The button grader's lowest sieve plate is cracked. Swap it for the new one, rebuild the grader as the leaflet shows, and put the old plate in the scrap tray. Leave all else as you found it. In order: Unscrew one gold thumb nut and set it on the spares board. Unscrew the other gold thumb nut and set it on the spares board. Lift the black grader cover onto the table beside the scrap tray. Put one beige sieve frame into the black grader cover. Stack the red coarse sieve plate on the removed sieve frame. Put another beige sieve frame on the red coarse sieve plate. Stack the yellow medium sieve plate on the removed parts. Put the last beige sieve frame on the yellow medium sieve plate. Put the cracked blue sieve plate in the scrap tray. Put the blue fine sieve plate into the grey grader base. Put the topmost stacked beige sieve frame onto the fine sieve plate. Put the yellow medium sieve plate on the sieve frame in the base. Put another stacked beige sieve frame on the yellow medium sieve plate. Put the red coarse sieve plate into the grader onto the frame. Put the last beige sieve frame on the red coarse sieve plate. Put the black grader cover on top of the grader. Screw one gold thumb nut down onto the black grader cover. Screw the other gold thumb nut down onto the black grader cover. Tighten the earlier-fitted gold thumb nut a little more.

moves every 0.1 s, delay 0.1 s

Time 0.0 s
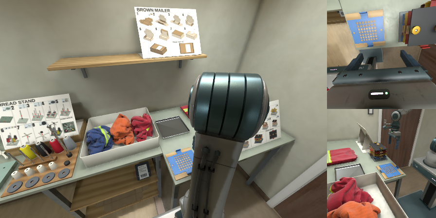C534 R555633359499600501594501533110e524524293 E481535

hold
E493501
E476504
E450509
E420515
E391520
E366525
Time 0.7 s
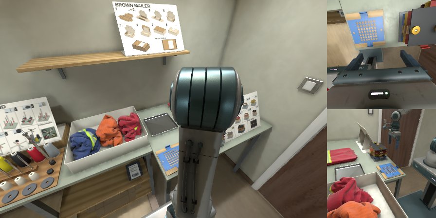C536 R534633366499600501588501548110e513524296 E472536

E346528
E333531
E326532
E327532
E334531
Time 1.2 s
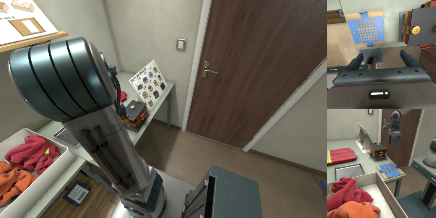C544 R428630351499600500528501596110e463521288 E427545

E349528
E369524
E395519
E425514
hold
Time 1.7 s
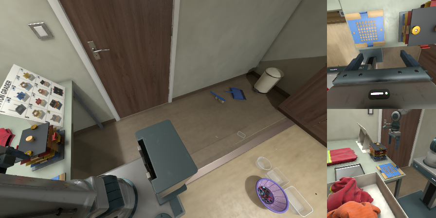C552 R365627269499600499453501588110e435519248 E383553

hold
hold
hold
hold
hold
hold
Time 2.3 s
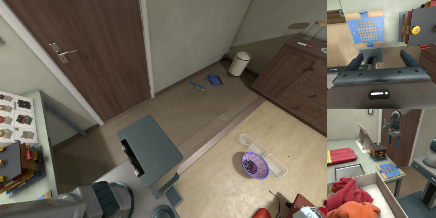C554 R361627249499600499441501580110e433518238 E374554

E501500
E512500
E532501
E558501
E585502
E611503
E635503
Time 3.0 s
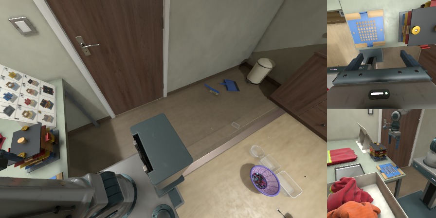C554 R367627275499600499457501590110e435518251 E385555

E654503
E669504
E678504
E683504
E682504
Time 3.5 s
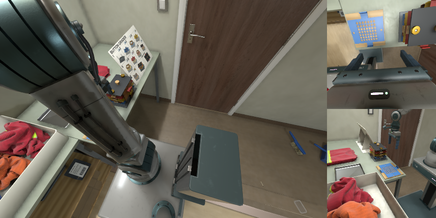C555 R435627358499600500534501594110e466518293 E430556

E676504
E664504
E648503
E627503
E603502
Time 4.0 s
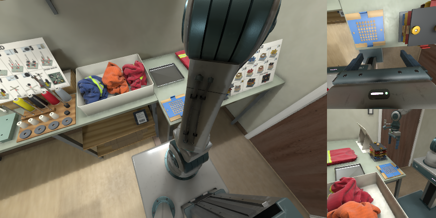C556 R558626362499600501595501531110e525517298 E482557

E576502
E547501
hold
hold
hold
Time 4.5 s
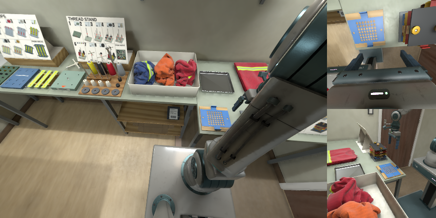C557 R603626330499600501600501492110e548517283 E505557

hold
hold
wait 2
B496500500
B488500500
B477500500
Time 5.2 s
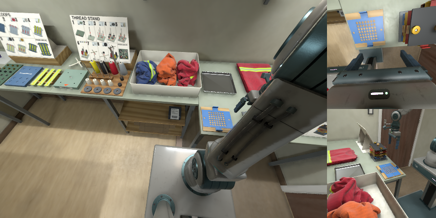C557 R604626329499600501600501491110e548517283 E506557

B467500501
B457500501
B449500501
B442500501
B436500502
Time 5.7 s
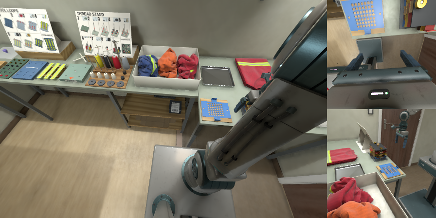C557 R604626329499600501600501491110e548517286 E506557

B432500502
B429500502
B428500502
B429500502
B432500502
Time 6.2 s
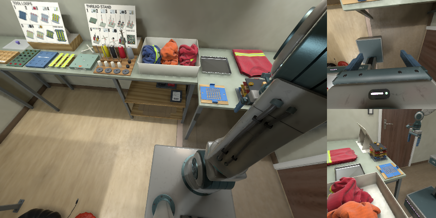C557 R604626329499600501600501491110e548517286 E506557

B436500501
B441500501
B448500501
B456500501
B466500501
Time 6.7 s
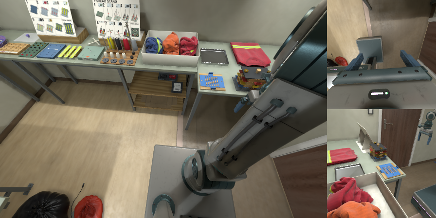C557 R604626329499600501600501491110e548517285 E506557

B476500501
B486500500
B495500498
B500500490
B501500478
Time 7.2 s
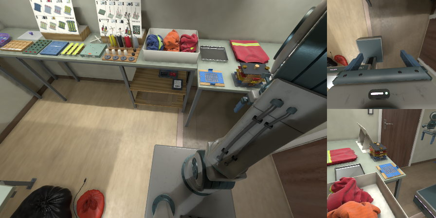C557 R604626329500600501600501491110e548517283 E506557

B500500464
R501500499 B500500452
B500500443
R501500500 B500500435
B500500428
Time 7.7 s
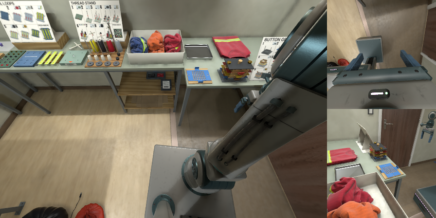C557 R604626329500600501600501491110e547517283 E506557

B500500423
B500500419
R500500499 B500500417
B500500417
B500500420
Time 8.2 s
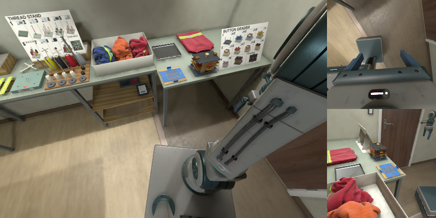C557 R604626329499600501600501491110e547517283 E506557

B500500423
B500500427
B500500434
B500500447
B500500459
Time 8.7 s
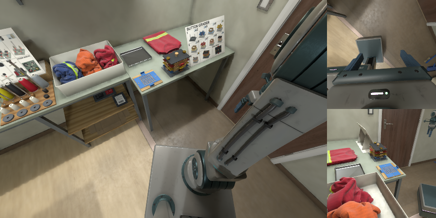C557 R604627329499600501600501491110e546519283 E506557

R496500501 B500500472
R498497495 B500500487
R497497495 B501500498
B506500502
B515500503
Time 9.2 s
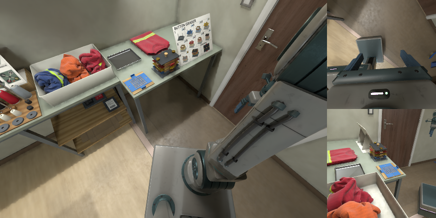C557 R604626328500600502600500491110e550517280 E506557

B525500501
B534500499
B542500498
B549500497
B556499498
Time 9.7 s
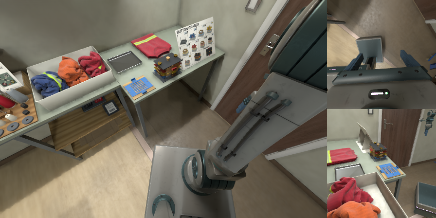C557 R609626329500600501600500491110e554518283 E506557

B562499498
B566499499
B570500501
B573500502
B574500501
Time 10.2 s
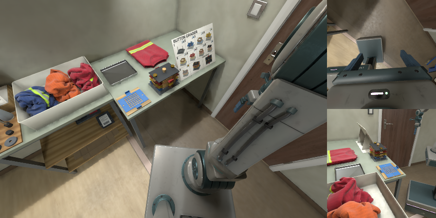C557 R604626329500600501600500491110e550517279 E506557

B574500500
B572500501
B570500501
B567500500
B562500500
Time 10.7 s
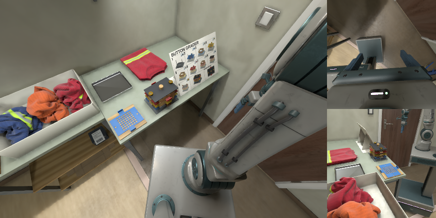C558 R604627326499600500600501491110e547518273 E506557

R501499496 B556500500
B550500500
B544500500
B536500500
B526500500
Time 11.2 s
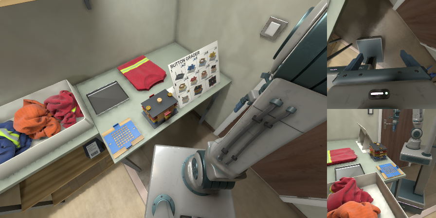C557 R604626329499600501600501491110e548517281 E506557

B517500500
B508500500
hold
hold
R491500502500499500500
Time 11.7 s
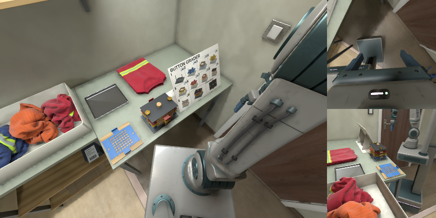C557 R604626329499600501600501491110e548517283 E506557

R482500504500498500495
R474501504500497500500
R469502504500497500493
R462504505500496500500
R456503506500496500496
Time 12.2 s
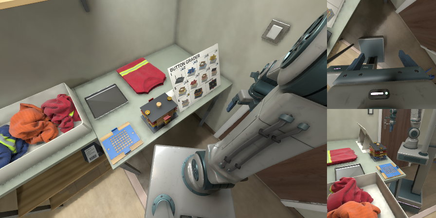C557 R592627331500600501600500495101e547516277 E506557

R453502507500495500500
R452502508500495500495
R451503509500495501500
R450504510500495501496
R451504509500495501500
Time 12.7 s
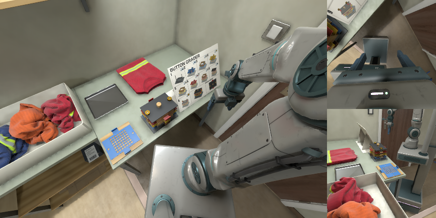C557 R568628335500600501600500504088e546516270 E506557

R451503508500495500496
R454502506500495500500
R458501505500495501500
R464500505501496501500
R469500504501497501496
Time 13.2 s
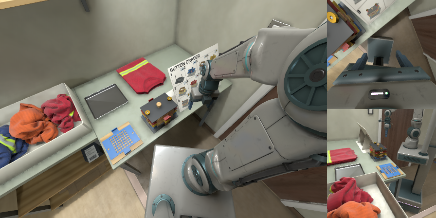C557 R544630339500600501599500513084e543516270 E506557

R476501503500498501500
R483501503
R491500502500499500500
hold
hold
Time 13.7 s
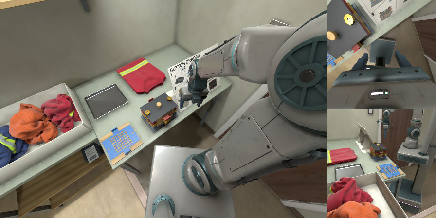C557 R535630340500600501599500515080e541516272 E506557

R500500500
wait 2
R498501500500503500500
R495501500500506500503
R492501499500509500500
R490501500500512500493
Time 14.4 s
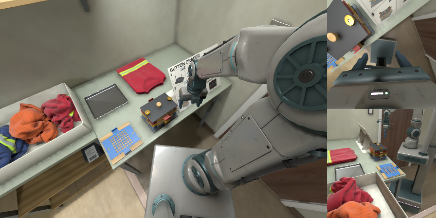C557 R534630340500600501599500511083e541516272 E506557

R488501500500515500500
R485502500500517500500
R484502500500518501500
R483502500500518501496
R484502500500518500500
